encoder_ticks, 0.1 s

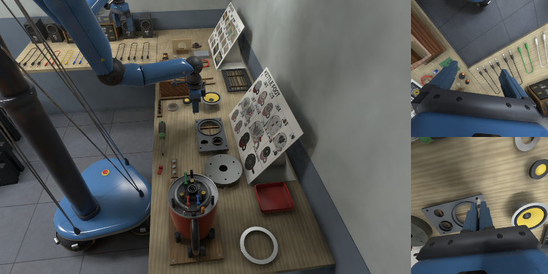R joints 18 6 81 0 -86 24, 452 -333 94, 1 0 -100, 67 75 1, 9. L joints 12 18 97 0 -114 -3, 520 309 270, 0 0 -100, -16 99 0, 94. Torso joints 827. Base. Camera -175 -1028 841, 50 50 -70, 71 -71 0
2249,2113,2967,2051,1069,2323,9,2184,2250,3147,2049,747,2016,94,827,0,0,2048

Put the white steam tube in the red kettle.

2310,2081,3065,2045,1001,2370,0,2184,2251,3145,2048,747,2016,94,827,0,0,2048
